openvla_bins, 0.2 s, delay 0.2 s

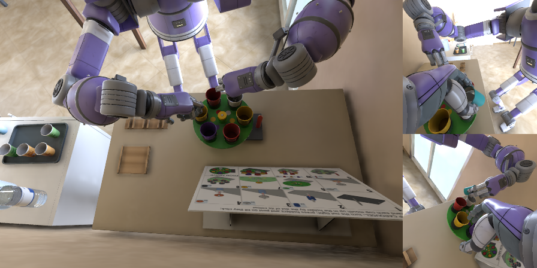R -53 -53 634, 13 36 92, 92 -39 3, 60, tips 15 9 124, 24 84 126, 6 84 125, -10 40 66. L 96 -154 655, 2 -11 99, 97 -23 -4, 38, tips 15 -19 124, 24 -71 126, 7 -72 125, -10 -41 61. Camera 721, -13 -37 -92

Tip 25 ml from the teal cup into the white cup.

128 128 128 128 128 128 158 128 128 128 128 128 128 128 128 128 128 128 128 128 128 128 136 126 127 61 128 128 128 128 128 128 128 128 128 128 128 128
